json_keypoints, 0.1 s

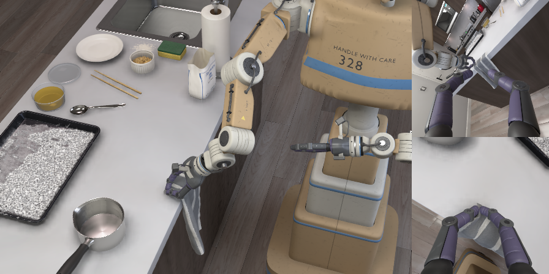R 517 -492 929, 10 -65 -75, -84 -46 29, 0, tips 0 -9 148, 0 5 148. L 345 -158 1033, 14 -97 -20, -66 6 -75, 28, tips 0 22 146, 0 -22 147. Camera 1513 -12 2239, -66 -24 -71, -32 95 -2
{"right": {"points": [505.5, -413.3, 1019.1, 525.8, -487.1, 926.2, 509.0, -496.3, 932.1], "thumb": [0.0, -9.3, 147.6], "index": [0.0, 4.7, 147.7]}, "left": {"points": [328.4, -41.8, 1057.0, 329.0, -156.6, 1014.6, 360.5, -159.7, 1050.5], "thumb": [0.0, 22.4, 145.8], "index": [0.0, -22.0, 147.0]}}

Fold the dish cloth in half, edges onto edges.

{"right": {"points": [505.3, -413.8, 1016.9, 525.4, -487.1, 923.5, 508.6, -496.4, 929.4], "thumb": [0.0, 26.5, 123.7], "index": [0.0, -42.3, 108.8]}, "left": {"points": [328.5, -41.8, 1057.0, 329.0, -156.6, 1014.5, 360.7, -159.7, 1050.5], "thumb": [0.0, 22.4, 145.9], "index": [0.0, -21.9, 147.0]}}
